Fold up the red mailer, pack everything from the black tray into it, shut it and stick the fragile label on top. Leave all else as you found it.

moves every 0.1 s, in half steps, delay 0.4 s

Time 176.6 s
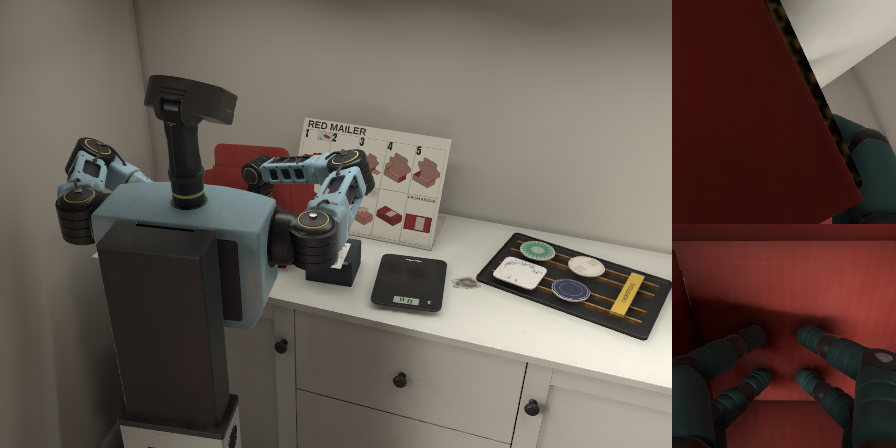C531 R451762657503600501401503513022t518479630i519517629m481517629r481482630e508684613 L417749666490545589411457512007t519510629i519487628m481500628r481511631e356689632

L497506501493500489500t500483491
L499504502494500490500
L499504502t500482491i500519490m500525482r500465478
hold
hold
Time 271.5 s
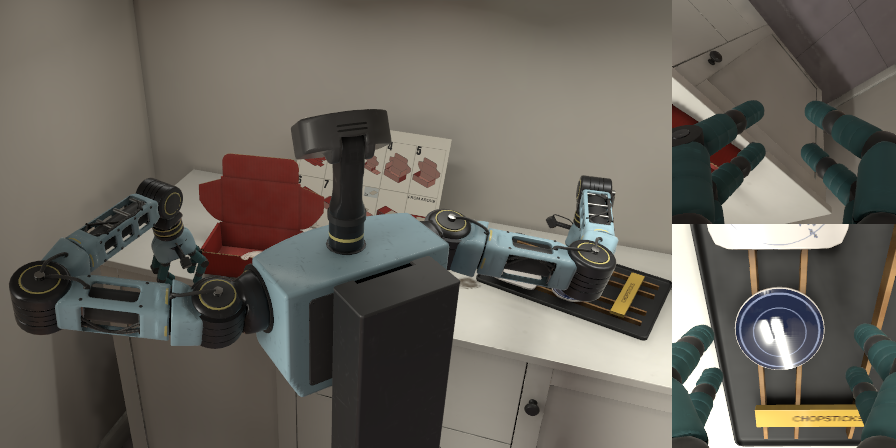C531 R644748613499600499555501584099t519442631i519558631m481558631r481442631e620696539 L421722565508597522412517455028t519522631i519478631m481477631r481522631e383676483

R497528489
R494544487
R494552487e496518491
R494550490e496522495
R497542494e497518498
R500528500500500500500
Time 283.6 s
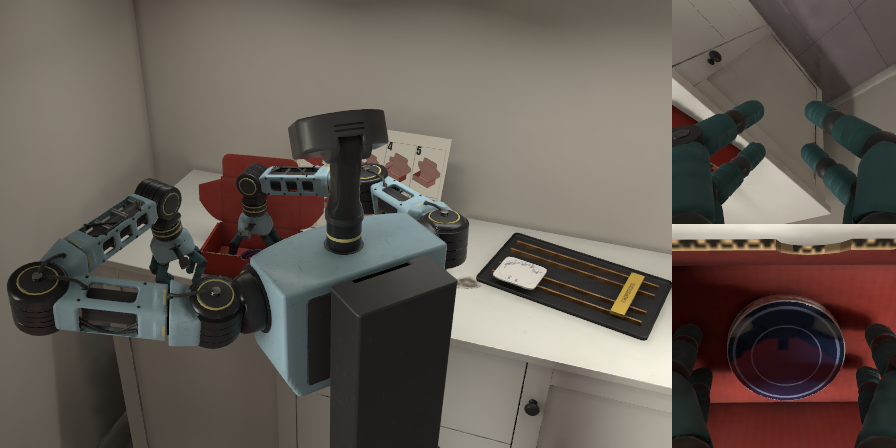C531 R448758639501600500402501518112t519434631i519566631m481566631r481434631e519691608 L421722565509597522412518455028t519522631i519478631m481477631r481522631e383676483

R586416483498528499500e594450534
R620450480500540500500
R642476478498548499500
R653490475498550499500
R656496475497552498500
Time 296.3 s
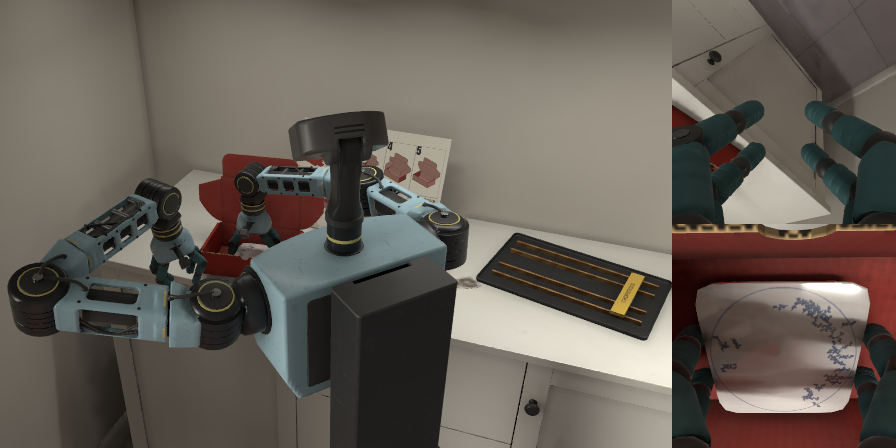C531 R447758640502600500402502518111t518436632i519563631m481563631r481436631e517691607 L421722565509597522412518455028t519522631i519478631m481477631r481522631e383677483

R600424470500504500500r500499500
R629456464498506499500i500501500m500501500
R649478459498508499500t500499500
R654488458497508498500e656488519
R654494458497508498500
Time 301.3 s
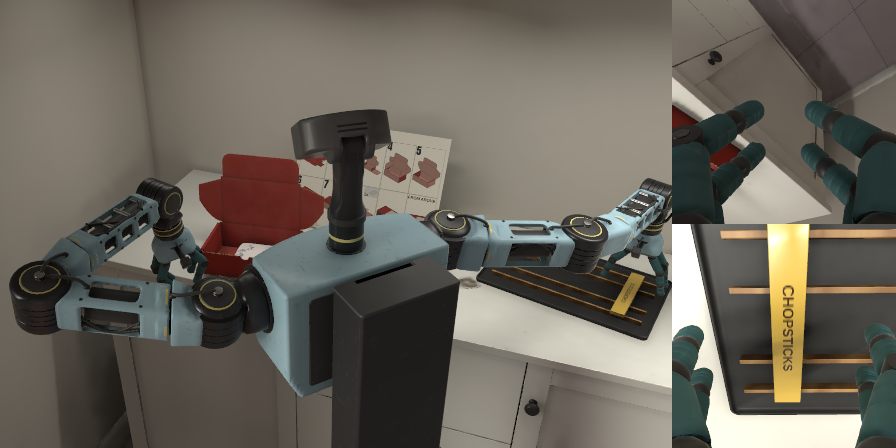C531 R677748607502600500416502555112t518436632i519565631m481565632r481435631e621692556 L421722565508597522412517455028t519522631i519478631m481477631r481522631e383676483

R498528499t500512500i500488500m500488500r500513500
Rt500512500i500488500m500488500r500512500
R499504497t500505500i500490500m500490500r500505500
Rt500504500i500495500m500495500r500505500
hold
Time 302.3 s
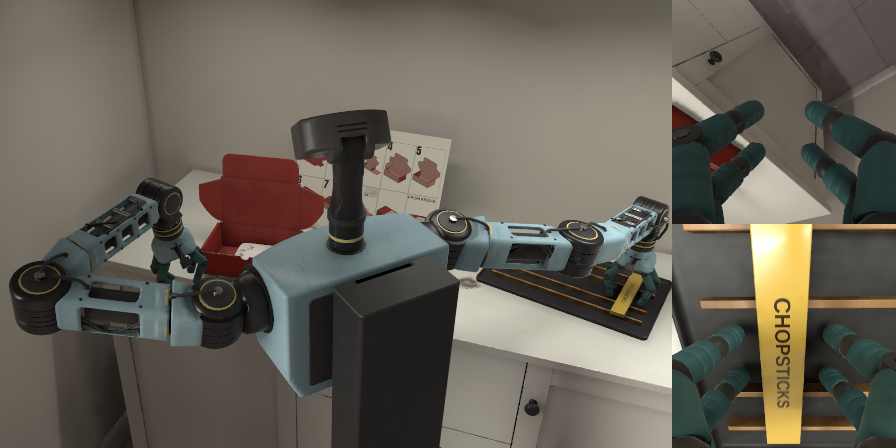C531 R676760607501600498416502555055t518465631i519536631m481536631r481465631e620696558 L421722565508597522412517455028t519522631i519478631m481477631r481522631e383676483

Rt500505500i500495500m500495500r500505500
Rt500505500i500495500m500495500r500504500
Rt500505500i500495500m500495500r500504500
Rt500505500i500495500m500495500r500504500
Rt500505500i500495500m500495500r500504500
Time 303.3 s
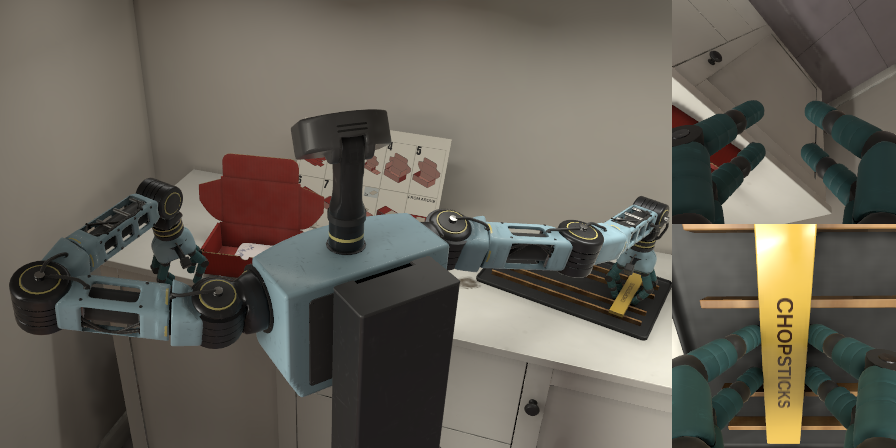C531 R676760607501600499416502555029t518478631i519523631m481523631r481477631e620696558 L421722565508597522412517455028t519522631i519478631m481477631r481522631e383676483

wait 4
R499492497
R499484497
R500468496
R500452496
R499436497
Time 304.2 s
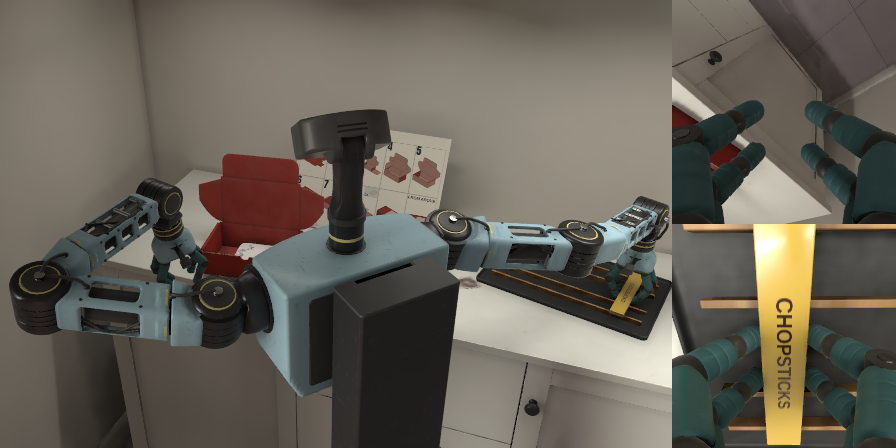C531 R676760607501600499416502555026t518479631i519521631m481521631r481479630e620696558 L421722565508597522412517455028t519522631i519478631m481477631r481522631e383676483

R500430500
R500444500
hold
hold
hold
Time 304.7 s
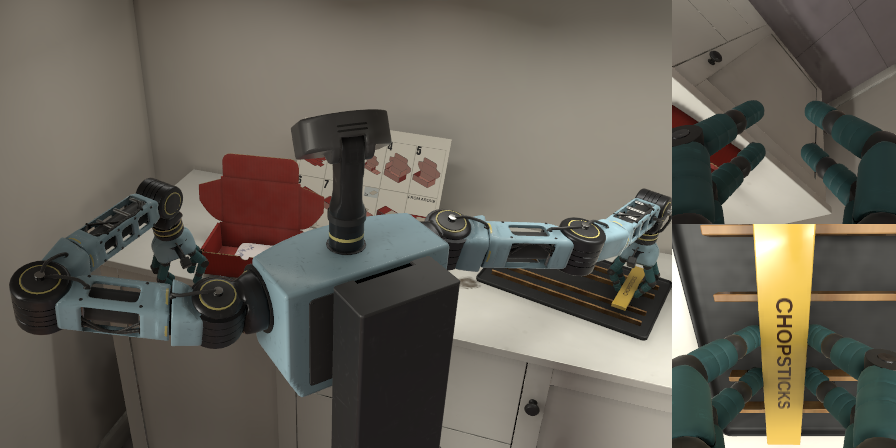C531 R676753607501600499416502555026t518479631i519521631m481521631r481479630e620694557 L421722565508597522412517455028t519522631i519478631m481477631r481522631e383676483

hold
R474494501500494500500
R444490505500486500500
R409486510500478500500
R382482512500472500500e500516428
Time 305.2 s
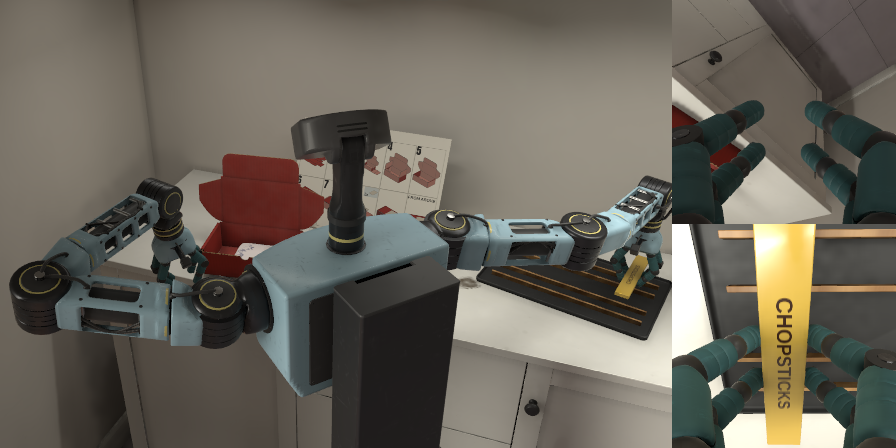C531 R676747607501600499416502555026t518479631i519521631m481521631r481479630e621691557 L421722565508597522412517455028t519522631i519478631m481477631r481522631e383676483

R362480515500466500500
R354478517501464503500
R349478517501462503500
R348476516501462503500
R349478514501462503500e497508485
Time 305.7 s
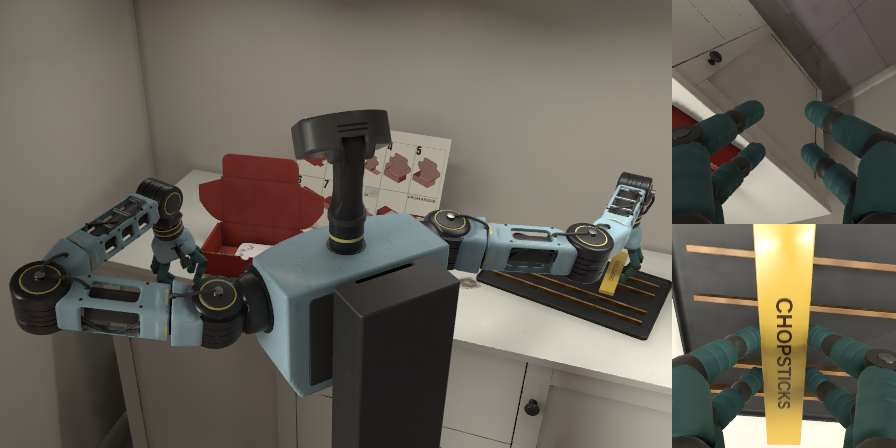C531 R663745609503600498411503545026t518479631i519521631m481521631r481479630e621692548 L421722565508597521412517455028t519522631i519478631m481477631r481522631e383676483

R350478512498464503500e499504497
R350478512498464503500e502484504
R350478515498462503500
R349478517500462504500
R349478517500462504500
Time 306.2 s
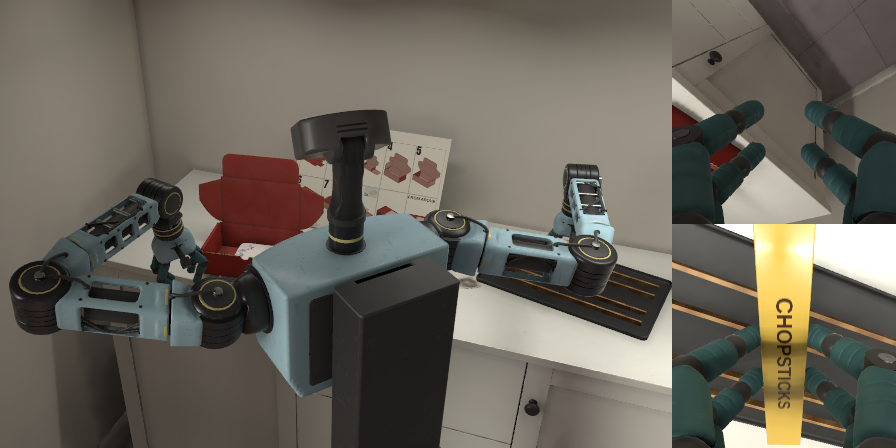C531 R634741613504600500402504521026t518479631i519521631m481521631r481479630e620694539 L421722565508597521412517455028t519522631i519478631m481477631r481522631e383676483

R348480516501462503500
R347482513499462502500
R348484511499462502500e498496580
R347486508499462502500
R347488504501462503500
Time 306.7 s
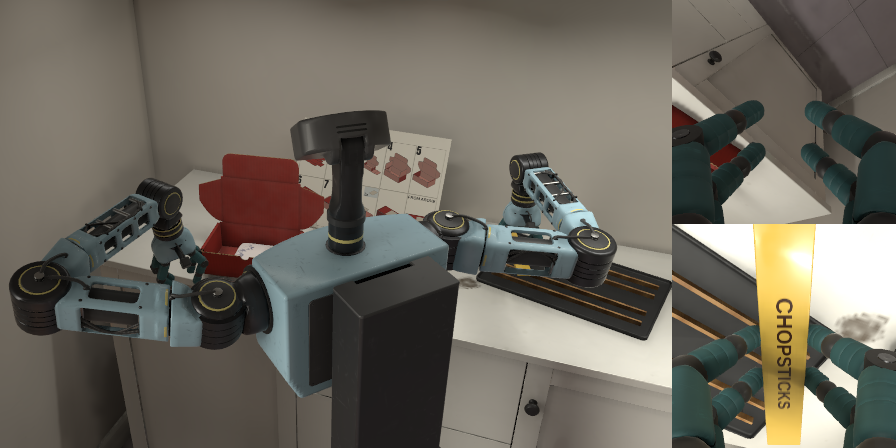C531 R608737616503600500400503499026t518479631i519521631m481521631r481479630e621691543 L421722565508597521412517455028t519522631i519478631m481477631r481522631e383676483

R346490499501462503500
R346494494501464503500
R346494494499464502500
R345494496499464502500
R345494496499462502500
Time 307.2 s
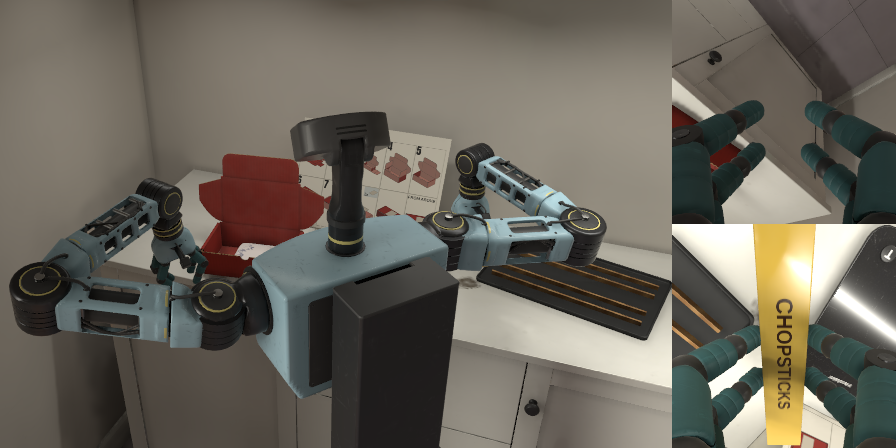C531 R575734619504600501404504471026t518479631i519521631m481521631r481479630e621689558 L421722565508597521412517455028t519522631i519478631m481477631r481522631e383677483

R345494496501462503500e421482625
R346496494500462504500e406480619
R348492495500462504500e396478611
R347492497501462503500e383480606
R348490500501462503500e373482595
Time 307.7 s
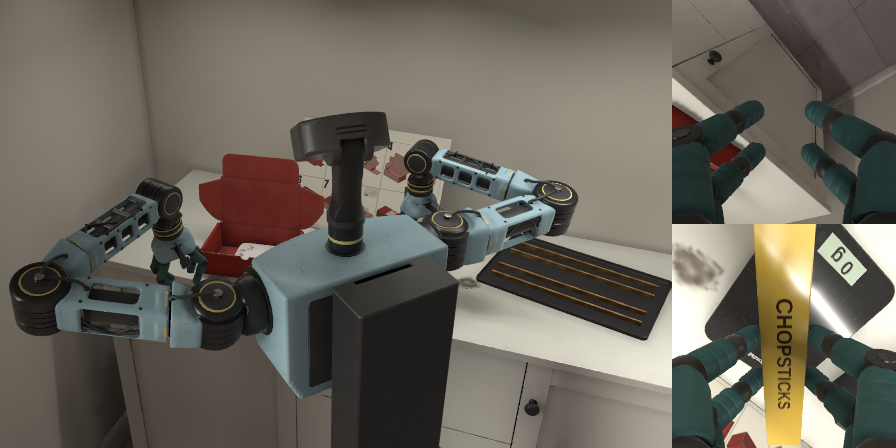C531 R549733619504600501413504451026t518479631i519521631m481521631r481479630e613686581 L421722565508597522412517455028t519522631i519478631m481477631r481522631e383677483

R347492501501462503500e364480583
R345494505501462503500
R346498510501462503500
R348500518501462503500
R351502529501462503500
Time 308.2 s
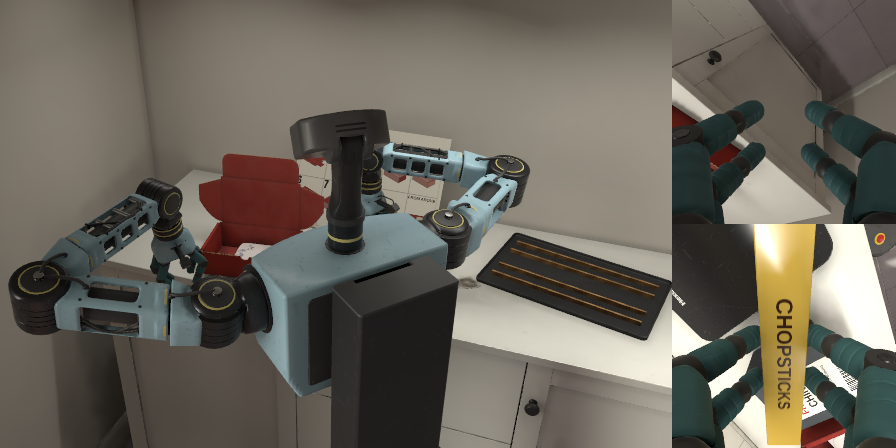C531 R519732619503600501428503430026t518479631i519521631m481521631r481479630e593683604 L421722565508597522412517455028t519522631i519478631m481477631r481522631e383676483

R353502537501464503500
R357504544502464504500
R359504548502464504500e347498492
R361506549503462502500e352498476
R362510550503462502500e340500461
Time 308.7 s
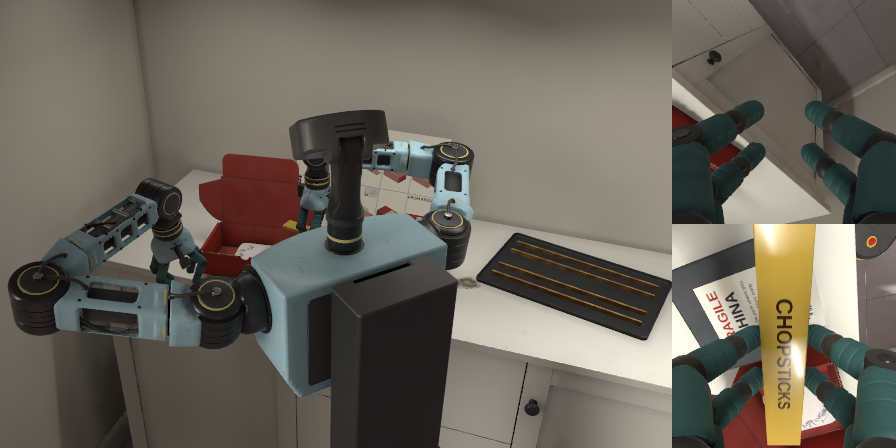C531 R487732624502600501450502413026t518479631i519521631m481521631r481479630e564680616 L421722565508597522412517455028t519522631i519478631m481477631r481522631e383676483

R372524546503462502500
R402558533503472502500
R439592522
R472604509
R493596505
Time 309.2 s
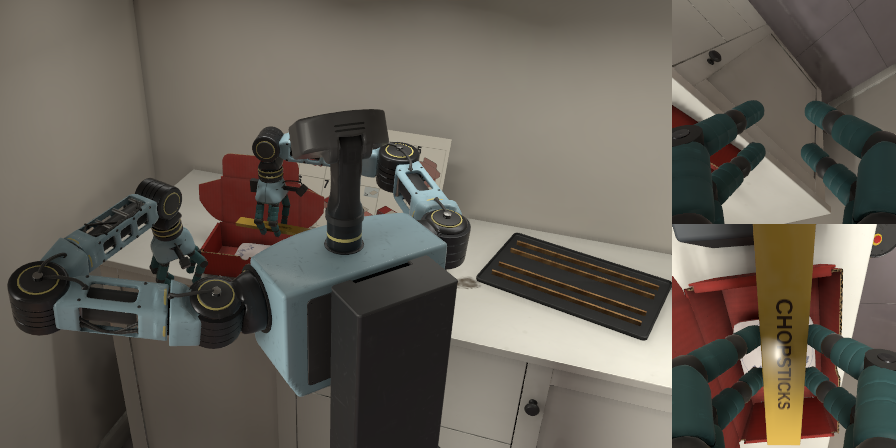C531 R459733634502600500473501404026t518479631i519521631m481521631r481479630e534680614 L421722565508597522412517455028t519522631i519478631m481477631r481522631e383676483

R502578501
R503560499502500504500
R502538497
hold
hold
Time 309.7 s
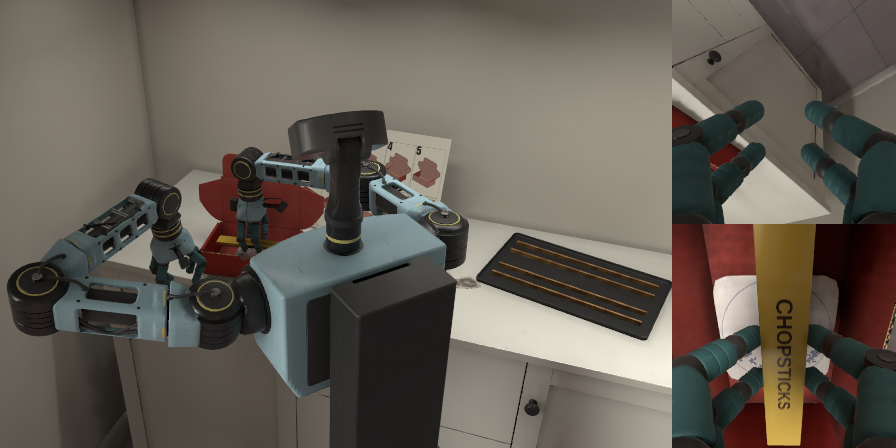C531 R449750638502600501483502401026t518479631i519521631m481521631r481479630e517688607 L421722565508597522412518455028t519522631i519478631m481477631r481522631e383676483

hold
hold
R503500499
hold
Rm500481493r500520492
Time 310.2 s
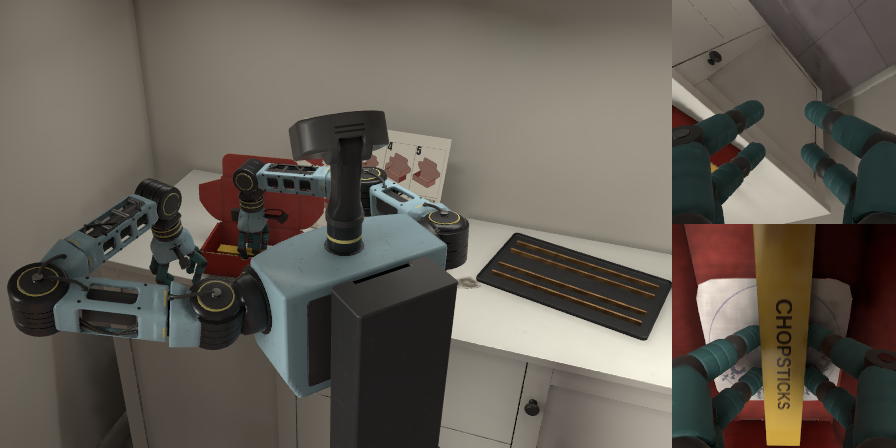C531 R449755638500600502483502402026t518479631i519521630m481521630r481478630e518692607 L421722564508597522412518455028t519522631i519478631m481477631r481522631e383676483

hold
R503498499
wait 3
Rt500513496i500481494m500482494r500519493
Rt500506498i500491497m500491497r500509497
Rt500499500i500501500m500501500r500499500
R504500498t500498500i500502500m500502500r500498500
Rt500496500i500504500m500504500r500496500
Rt500491500i500509500m500509500r500491500
Rt500491500i500510500m500511500r500491500
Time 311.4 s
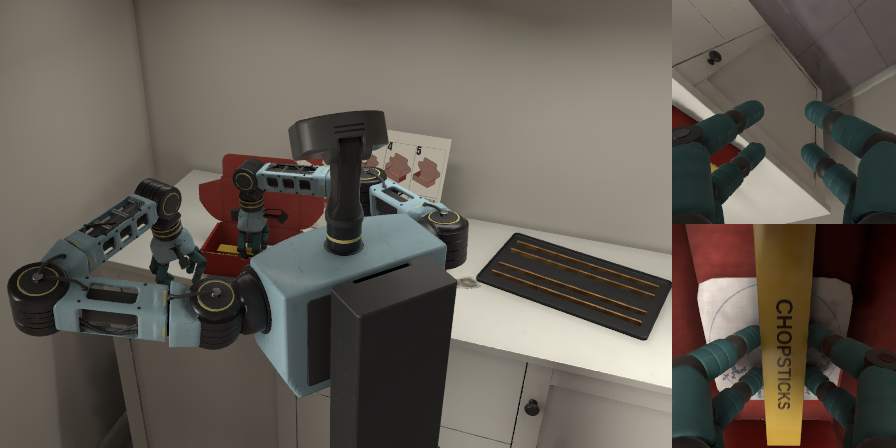C531 R449755638500600502483502402028t518478631i519522631m481522631r481478630e518692607 L421722565508597522412518455028t519522631i519478631m481477631r481522631e383677483

Rt500494500i500510500m500510500r500494500
Rt500498500i500507500m500508500
R503490499i500505500
R500476500
R499446497i500499500m500499500
R503416495i500497500m500497500
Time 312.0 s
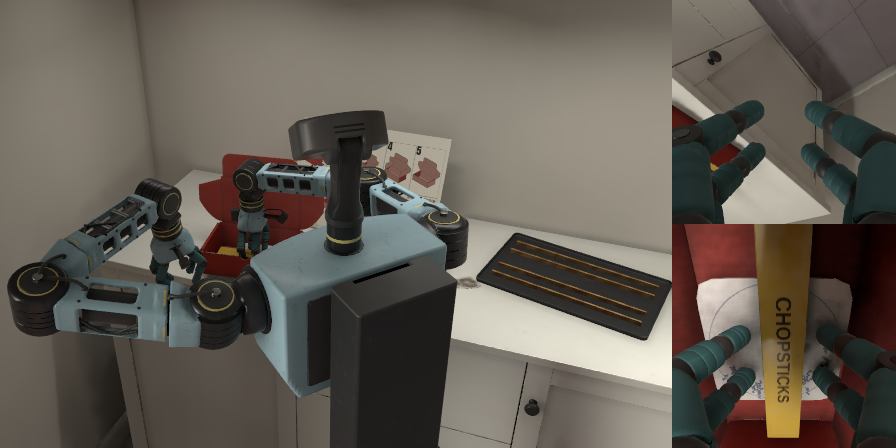C531 R449755638500600502483502402048t518468631i519532631m481532631r481468631e518692607 L421722565508597522412518455028t519522631i519478631m481477631r481522631e383677483

R503398479i500496500m500496500
R500394456
R495414425
R489442399e510470503
R490468395
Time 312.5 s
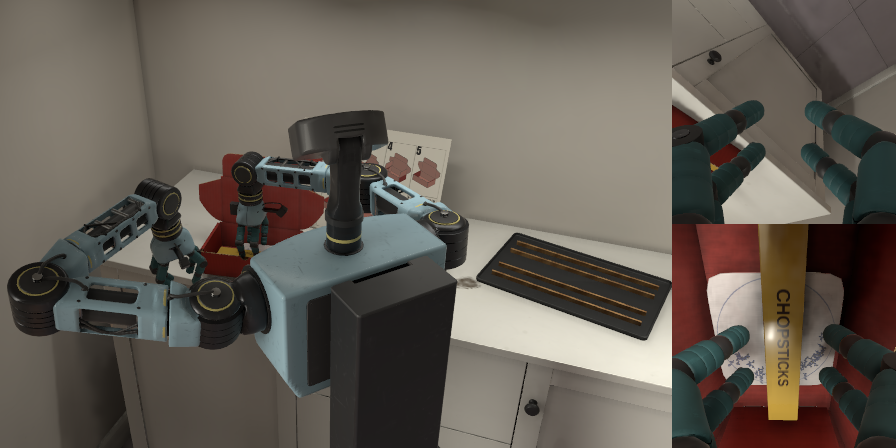C531 R448749637500600502483502402051t518468631i519535631m481535631r481468631e518689607 L421722565509597522412518455028t519522631i519478631m481477631r481522631e383677483

R492484405
R497494433
R500498461
hold
hold
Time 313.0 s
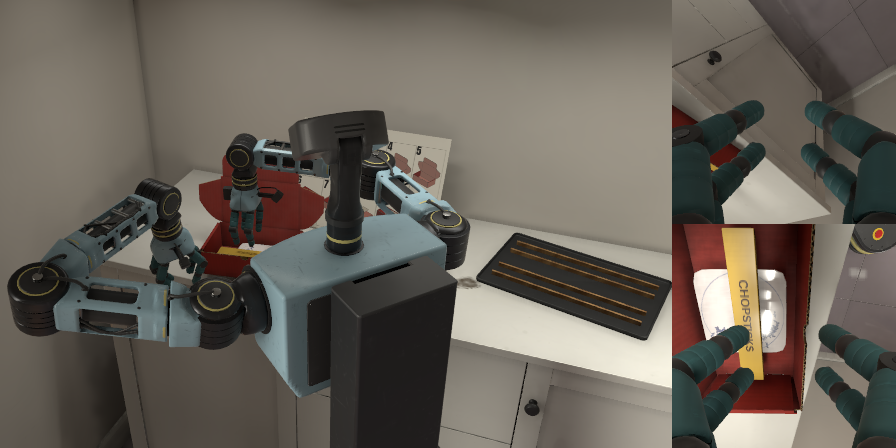C531 R447734626500600503483503402048t518468631i519532631m481533631r481468631e521682609 L421722565509597522412518455028t519522631i519478631m481477631r481522631e383677483

hold
hold
hold
hold
hold
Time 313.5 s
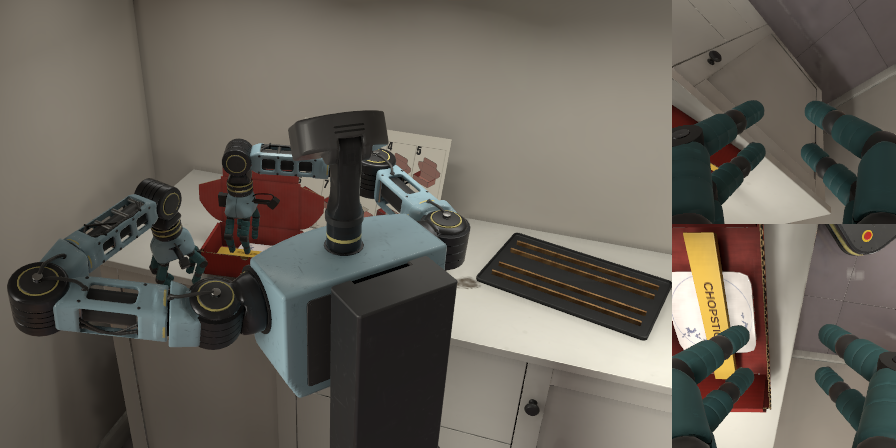C531 R446733616501600502483502402048t518468631i519532631m481533631r481468631e521681609 L421722565509597522412518455028t519522631i519478631m481477631r481522631e383676483

R506500501
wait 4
R503494499 L503494499
R503482499e497482498 L503482499e501482503
R503464499e497466498 L503464499e501468503
R505446499e497452498 L503446499e500456504
R505440499e497448498 L504440498e500450504
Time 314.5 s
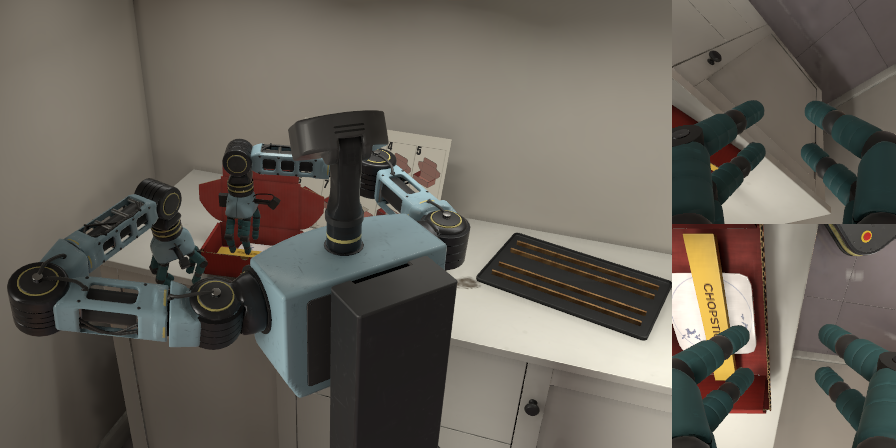C531 R446733616501600502483502402048t518468631i519532631m481533631r481468631e521681609 L421722565509597522412518455028t519522631i519478631m481477631r481522631e383677483

R504442498e497448498 L504442498e500448504
R503446499e497448498 L503446499e499446502
R503446499e497448498 L503446499e500446504
R503446499e497448498 L503446499e500446504
R503446499e497448498 L503446499e500446504
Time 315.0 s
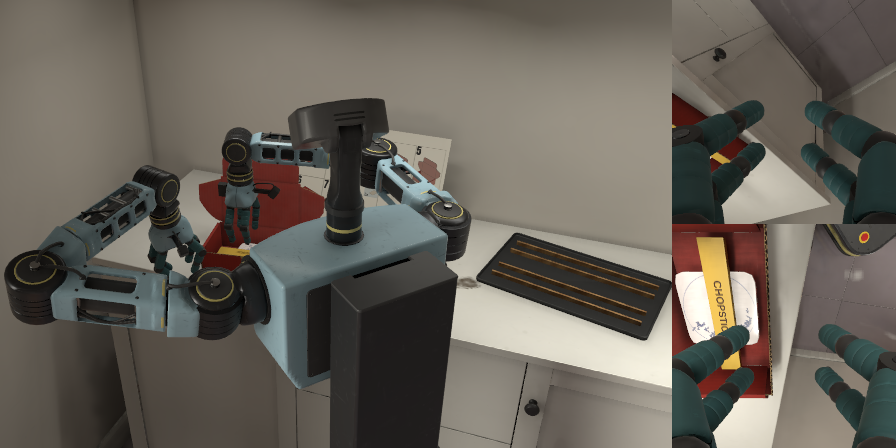C531 R446725616501600502483502402048t518468631i519532631m481533631r481468631e522675609 L421714565508597522412518455028t519522631i519478631m481477631r481522631e383671483

R504448498e498448499 L503448499e499446502
R504458498e498450499 L503458499e499448502
R504472500 L503472499
R504486500
hold
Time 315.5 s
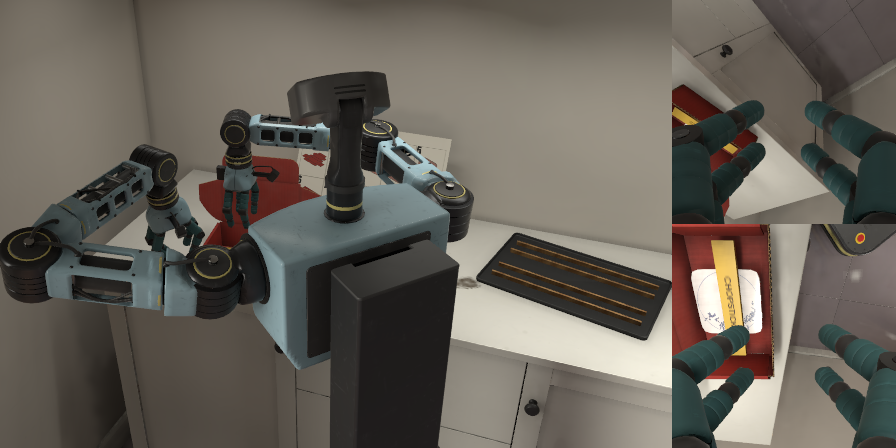C531 R446714616501600502483502402048t518468631i519532631m481533631r481468631e521665609 L421704565508597522412518455028t519522631i519478631m481477631r481522631e383660483

hold
hold
B500502498
B502508491
B504516482
L499500497 B506525472
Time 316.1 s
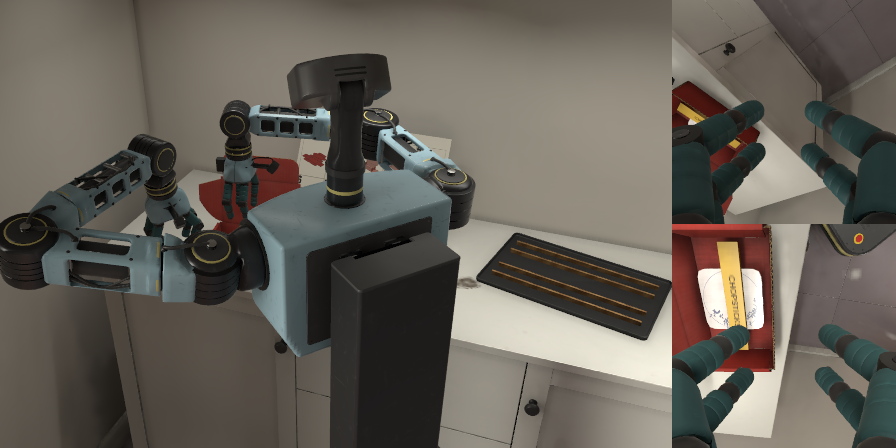C531 R446710616501600502483502402048t518468631i519532631m481533631r481468631e522658609 L420699565509597522412518455028t519522631i519478631m481477631r481522631e383654483

B508533463
B510540454
B512546447
B513551440
R501500498 B515556435
